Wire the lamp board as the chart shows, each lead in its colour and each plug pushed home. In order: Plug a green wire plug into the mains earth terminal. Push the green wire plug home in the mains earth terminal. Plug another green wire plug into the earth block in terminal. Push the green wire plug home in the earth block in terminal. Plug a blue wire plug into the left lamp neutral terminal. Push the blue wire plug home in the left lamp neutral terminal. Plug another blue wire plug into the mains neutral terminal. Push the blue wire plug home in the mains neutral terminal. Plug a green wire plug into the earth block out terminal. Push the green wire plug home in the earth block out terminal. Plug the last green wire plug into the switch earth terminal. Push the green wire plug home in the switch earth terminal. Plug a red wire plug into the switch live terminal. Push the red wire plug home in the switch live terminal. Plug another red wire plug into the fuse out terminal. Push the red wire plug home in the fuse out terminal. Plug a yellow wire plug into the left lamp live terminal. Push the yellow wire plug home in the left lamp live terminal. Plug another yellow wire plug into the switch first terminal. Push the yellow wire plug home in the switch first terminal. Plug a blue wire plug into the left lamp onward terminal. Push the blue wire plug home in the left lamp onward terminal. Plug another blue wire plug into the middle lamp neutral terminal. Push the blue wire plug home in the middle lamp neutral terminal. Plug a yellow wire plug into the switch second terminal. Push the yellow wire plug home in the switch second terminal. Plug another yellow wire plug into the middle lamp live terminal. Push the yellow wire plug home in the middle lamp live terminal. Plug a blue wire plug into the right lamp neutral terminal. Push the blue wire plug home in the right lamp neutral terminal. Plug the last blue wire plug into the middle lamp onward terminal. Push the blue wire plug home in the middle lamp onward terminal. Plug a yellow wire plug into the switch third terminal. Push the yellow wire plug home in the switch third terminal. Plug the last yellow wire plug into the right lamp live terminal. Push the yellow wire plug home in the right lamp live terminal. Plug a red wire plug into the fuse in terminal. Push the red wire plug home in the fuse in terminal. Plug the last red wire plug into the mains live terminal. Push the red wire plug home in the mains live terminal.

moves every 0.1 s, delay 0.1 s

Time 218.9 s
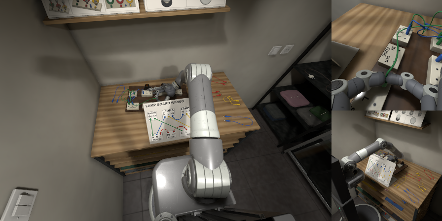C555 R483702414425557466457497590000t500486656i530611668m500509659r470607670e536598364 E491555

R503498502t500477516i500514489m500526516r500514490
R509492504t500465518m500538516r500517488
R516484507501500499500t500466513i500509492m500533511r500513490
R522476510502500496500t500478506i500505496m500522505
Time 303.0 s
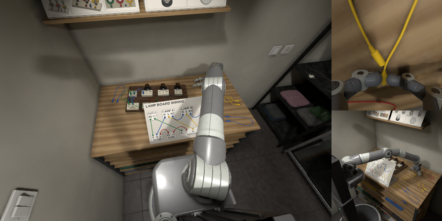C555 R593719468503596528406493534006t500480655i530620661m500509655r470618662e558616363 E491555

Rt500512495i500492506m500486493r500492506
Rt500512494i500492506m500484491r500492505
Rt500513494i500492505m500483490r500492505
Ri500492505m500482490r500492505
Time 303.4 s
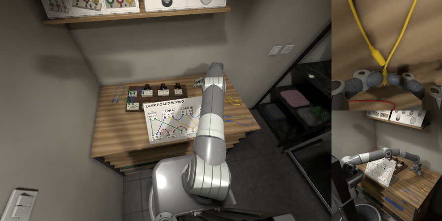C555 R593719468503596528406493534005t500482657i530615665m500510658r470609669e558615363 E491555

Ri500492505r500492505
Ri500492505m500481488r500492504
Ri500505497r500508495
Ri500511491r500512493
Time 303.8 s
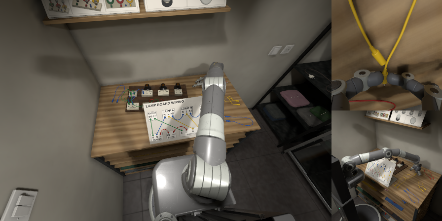C555 R593719468502596529406492534004t500482658i530613666m500510659r470601674e558615363 E491555

Ri500511491r500512493
Ri500505496r500512492
Ri500504496r500510492
Ri500504496r500509493
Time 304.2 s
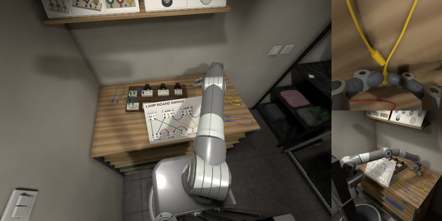C555 R593719468503596528406493534004t500482658i530622660m500510659r470618663e558615363 E491555

Ri500504496
hold
hold
hold
R501491499t500508495m500487492r500502498
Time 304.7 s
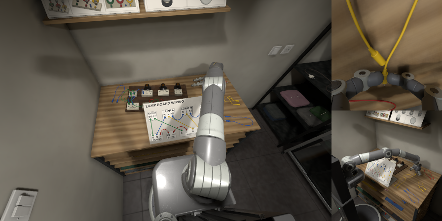C555 R593719468504596528406493534004t500482658i530625656m500510659r470622660e558615363 E491555

R501480497500501500500
R499471492499503501500r500503498
R496468485497506501500r500503498
R496464479495510501500
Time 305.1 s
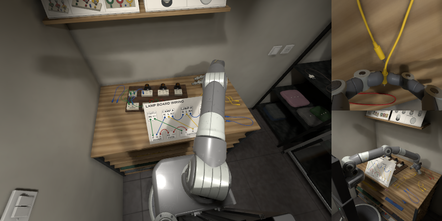C555 R593710465504596528407493537004t500482658i530625656m500510659r470623659e555602362 E491555

R496460474494514502500r500503497
R495456471493516503500
R495454470492517504500e482465491
R495454472492519505500
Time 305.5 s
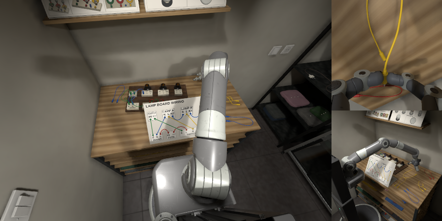C555 R591692453505598519417494556004t500482658i530625656m500510659r470624658e548583358 E491555

R494453474491520505500
R494452476491521506500
R494451478492522507500
R494450480492522508500
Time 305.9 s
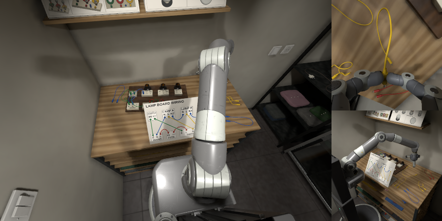C555 R589674443502600509436495576004t500482658i530625656m500510659r470623658e545574354 E491555

R494448483493522509500
R495448486494522509500
R495447487494522509500
R496447488495522510500
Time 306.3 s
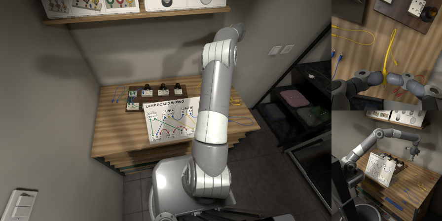C555 R586652435491600501465496594004t500482658i530625656m500510659r470623658e545566349 E491555

R497447488496522510500e508491491
R497447488497521509500
R495448489498519509500
R495452490499517509500
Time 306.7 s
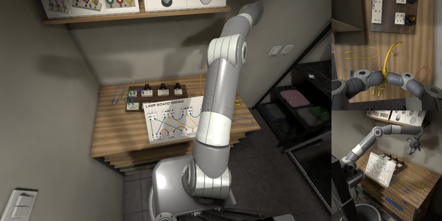C555 R584625429477597502501498600004t500482658i530625656m500510659r470623658e549558342 E491555

R494456490500516508500
R491457492500514507500
R488456493500512506500
R491462494500510505500
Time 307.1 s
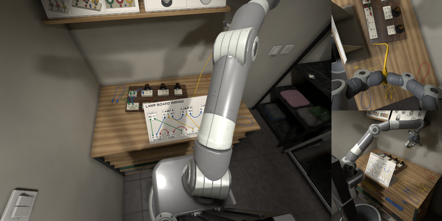C555 R581605426468594509525499597004t500482658i530625656m500510659r470623658e549551336 E491555

R494472495500507504500
R497486498500504502500
R499496500
hold
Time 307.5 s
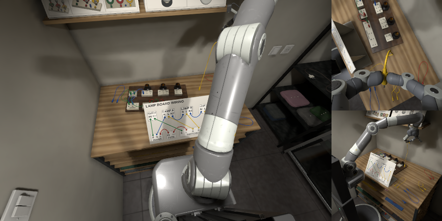C555 R578595424465593513534500594004t500482658i530625656m500510659r470623658e549549334 E491555

hold
hold
hold
hold
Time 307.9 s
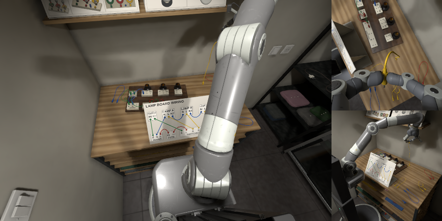C555 R578595424465593513534500594004t500482658i530625656m500510659r470623658e549549334 E491555

hold
hold
hold
hold
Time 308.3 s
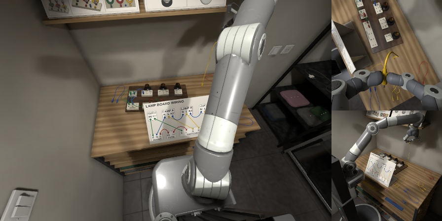C555 R578595424465593513534500594004t500482658i530625656m500510659r470623658e549549334 E491555

hold
hold
hold
hold
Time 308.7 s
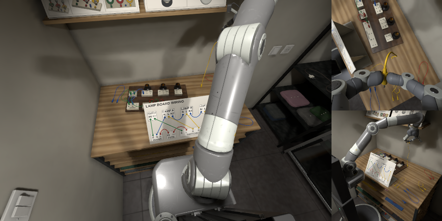C555 R578595424465593513534500594004t500482658i530625656m500510659r470623658e549549334 E491555

hold
hold
hold
hold
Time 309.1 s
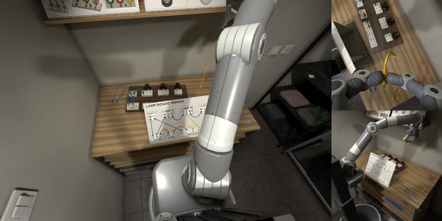C555 R578595424465593513534500594004t500482658i530625656m500510659r470623658e549549334 E491555

hold
hold
hold
hold
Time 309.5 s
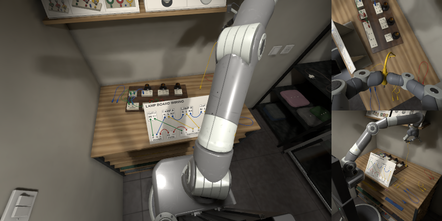C555 R578595424465593513534500594004t500482658i530625656m500510659r470623658e549549334 E491555

hold
hold
hold
hold
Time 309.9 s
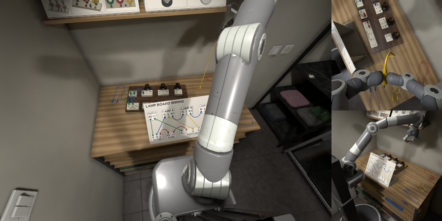C555 R578595424465593513534500594004t500482658i530625656m500510659r470623658e549549334 E491555

hold
hold
hold
hold
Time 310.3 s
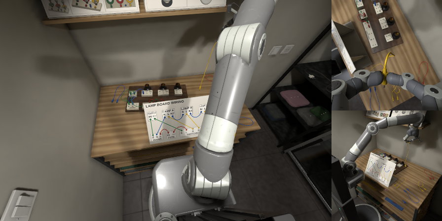C555 R578595424465593513534500594004t500482658i530625656m500510659r470623658e549549334 E491555

hold
hold
hold
hold
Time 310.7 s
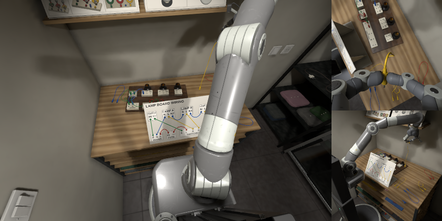C555 R578595424465593513534500594004t500482658i530625656m500510659r470623658e549549334 E491555

hold
hold
hold
hold
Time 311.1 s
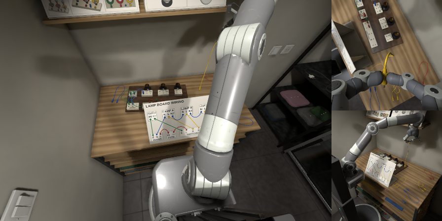C555 R578595424465593513534500594004t500482658i530625656m500510659r470623658e549549334 E491555

hold
hold
hold
hold
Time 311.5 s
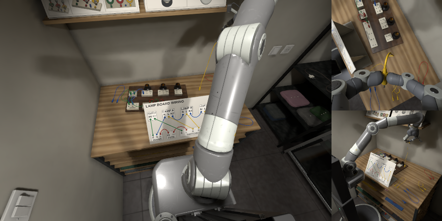C555 R578595424465593513534500594004t500482658i530625656m500510659r470623658e549549334 E491555

hold
hold
hold
hold
R489499495
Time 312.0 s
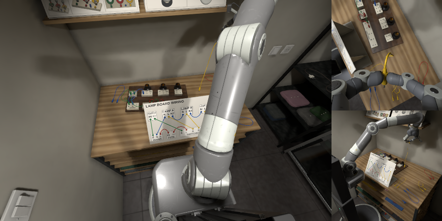C555 R578595424465593513534500594004t500482658i530625656m500510659r470623658e549549334 E491555

R477500490e478485487
R465499485e471480480
R460499483e471478475
R459498484
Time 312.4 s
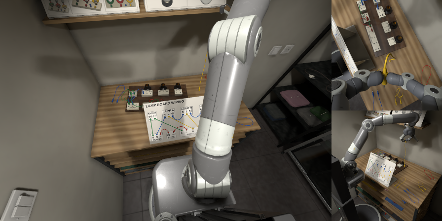C555 R567595419465593513534500594004t500482658i530625656m500510659r470624658e542543328 E491555

R459499485
R455499485500499501500
R449499483
R447499482
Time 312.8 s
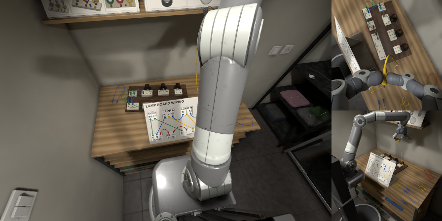C555 R547595412464592513533500594004t500482658i530625656m500510659r470624658e531535315 E491555

R446499483
R447499483
R448498483500500501500
R448498482
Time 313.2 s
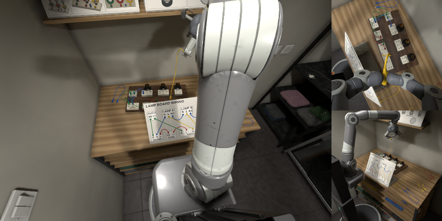C555 R524595404464592513533500594004t500482658i530625656m500510659r470624658e527528300 E491555

R447500482
R446500483500500501500
R446499484
R447499484
